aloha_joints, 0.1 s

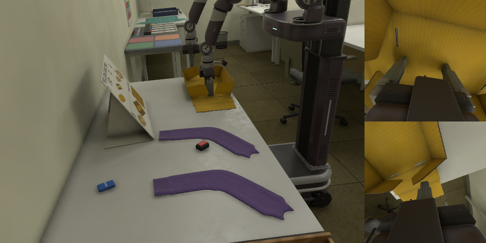R joints 3 70 -3 85 3 28 -83, 524 -208 83, 0 2 -100, 98 -22 -1, 0. L joints -19 63 28 66 0 23 19, 469 44 15, 0 0 -100, 0 -100 0, 94. Torso joints 778. Base. Camera 673 1447 556, -3 -89 -45, -99 8 -8
[-0.339, 1.102, 0.497, 1.148, 0.004, 0.397, 0.333, 1.00, 0.051, 1.217, -0.056, 1.490, 0.048, 0.497, -1.441, 0.00, 0.778, 0.000, 0.000, 0.000]

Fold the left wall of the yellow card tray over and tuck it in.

[-0.338, 1.139, 0.493, 1.121, 0.003, 0.394, 0.333, 1.00, 0.102, 1.232, -0.063, 1.459, 0.113, 0.546, -1.416, 0.00, 0.777, 0.000, 0.000, 0.000]
